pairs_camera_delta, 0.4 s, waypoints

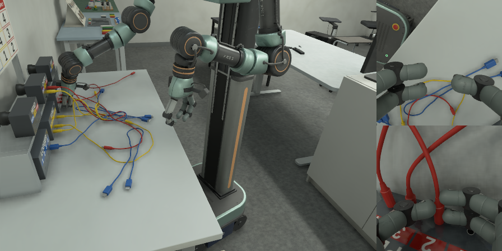R -548 -103 1175, -40 57 71, 25 82 -52, 4, tips 0 -12 129, 12 8 130, -12 10 131. L -32 -11 785, -12 86 50, -54 36 -76, 24, tips 0 21 129, 12 -20 131, -12 -20 130. Base. Camera 580, 5 -85 -53

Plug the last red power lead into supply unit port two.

R: position x=+1 y=-1 z=+1 rotation rx=+0.1 ry=+0.1 rz=+0.0 grip=+24 thumb thumb_x=+0 thumb_y=-11 thumb_z=+1 index index_x=+0 index_y=+13 index_z=+1 middle middle_x=+0 middle_y=+11 middle_z=-1 | L: position x=+1 y=+0 z=+0 rotation rx=+0.0 ry=-0.6 rz=-0.2 grip=+1 thumb thumb_x=+0 thumb_y=+1 thumb_z=+0 index index_x=+0 index_y=+0 index_z=+0 middle middle_x=+0 middle_y=+0 middle_z=+0 | base forward=+0 left=+0 turn_left=+0.0
